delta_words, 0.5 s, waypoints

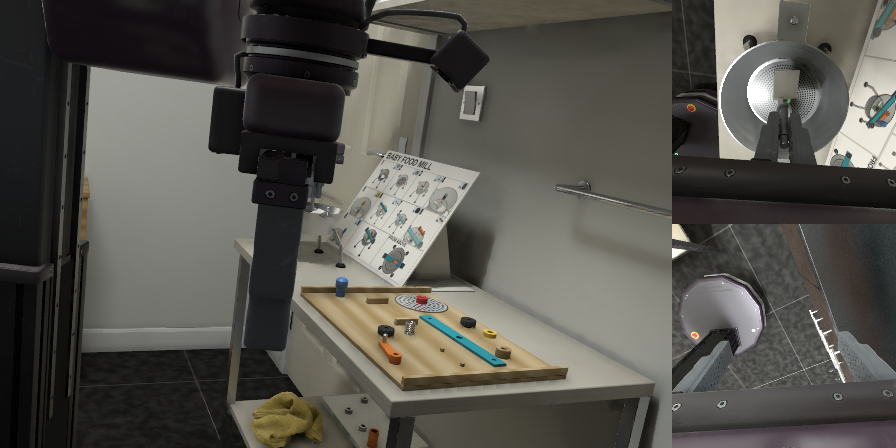R -22 110 357, 0 100 0, 3 0 -100, 110. L -26 200 1439, 0 100 0, 90 0 43, 9. Base. Camera 360, 2 18 98, 99 -13 0

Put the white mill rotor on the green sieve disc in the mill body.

R right 0 L down 31 tipaway 0 close 3 B500500500
